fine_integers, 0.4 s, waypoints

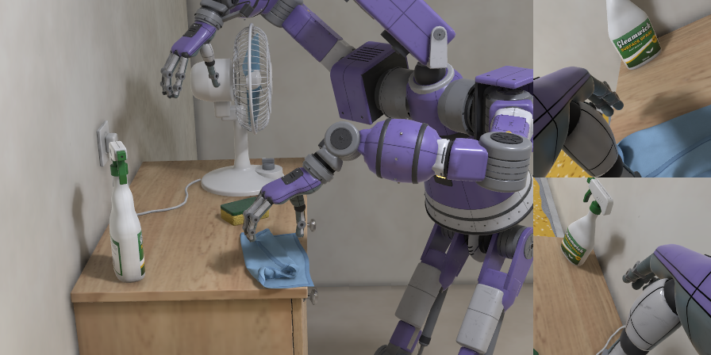R 518 -305 1252, 0 0 -100, 100 0 0, 96, tips 15 -12 123, 21 106 124, 4 106 125, -13 107 122. L 603 25 1032, 11 -15 -98, -89 43 -16, 88, tips 15 5 124, 21 -98 125, 4 -98 125, -13 -99 122. Camera 1671 1202 1693, -63 -70 -33, -73 68 -4
51773,-30539,125176,22217,22208,1,9600,1492,-1201,12307,2112,10563,12425,394,10631,12533,-1256,10666,12163,60261,2535,103220,-16401,26539,-2942,8782,1455,471,12408,2088,-9820,12524,406,-9804,12507,-1261,-9898,12175

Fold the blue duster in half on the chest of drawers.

51770,-30539,125173,22217,22208,3,9600,1492,-1200,12307,2112,10562,12425,393,10631,12533,-1256,10666,12164,60227,1588,103105,-20215,23924,-3752,8754,1462,461,12411,2082,-9872,12519,411,-9823,12507,-1257,-9918,12172
